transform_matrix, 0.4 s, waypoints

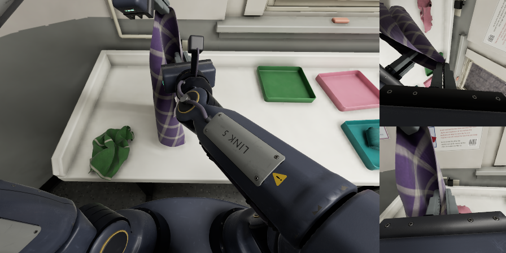R 446 22 398, 97 19 -18, 19 -98 0, 10. L 454 57 514, 63 -31 -71, 73 -7 68, 2. Base. Head 0 56. Camera 42 1 681, 56 0 -83, 0 -100 0
right matrix: 0.177 0.189 0.966 0.446 0.035 -0.982 0.185 0.022 0.984 0.001 -0.181 0.398; gripper: 0.010
left matrix: 0.263 0.731 0.630 0.454 0.947 -0.071 -0.312 0.057 -0.183 0.679 -0.711 0.514; gripper: 0.002
base: 0.000 0.000 0.000
head: 0.001 0.979

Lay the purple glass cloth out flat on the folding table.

right matrix: 0.232 0.424 0.876 0.419 0.107 -0.906 0.410 0.021 0.967 -0.001 -0.256 0.278
left matrix: 0.262 0.731 0.630 0.454 0.948 -0.071 -0.311 0.057 -0.183 0.679 -0.711 0.514; gripper: 0.000
head: 0.000 0.979
